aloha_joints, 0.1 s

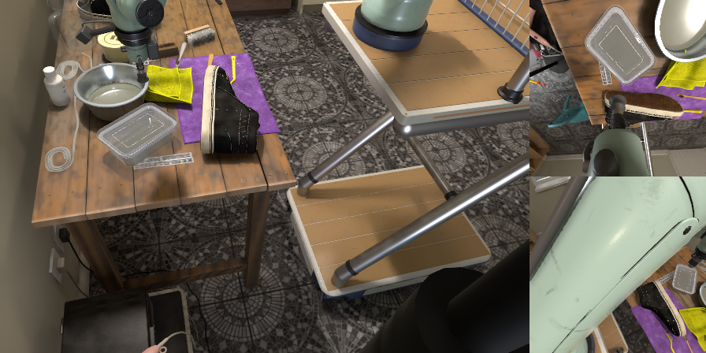R joints -3 49 10 97 -14 35 14, 852 -22 212, 0 0 -100, 12 -99 0, 40. Camera 805 705 730, -21 -61 -77, -97 25 7
[-0.052, 0.852, 0.179, 1.698, -0.238, 0.609, 0.241, 1.00]

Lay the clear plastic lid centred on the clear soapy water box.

[-0.052, 0.844, 0.180, 1.704, -0.236, 0.612, 0.241, 1.00]
